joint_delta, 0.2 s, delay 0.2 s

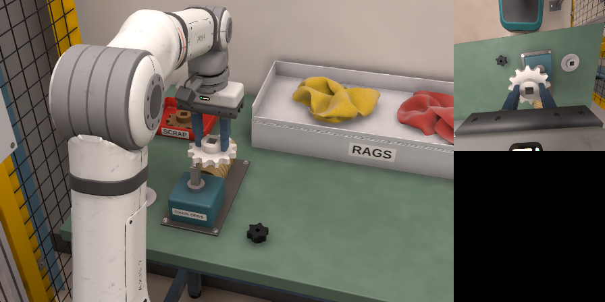R joints -12 12 97 0 71 6, 531 103 1027, 1 0 -100, -12 99 0, 39. Torso joints 379. Camera -199 -291 1612, 72 36 -59, 44 -90 -2

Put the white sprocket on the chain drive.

R463492523507488513489
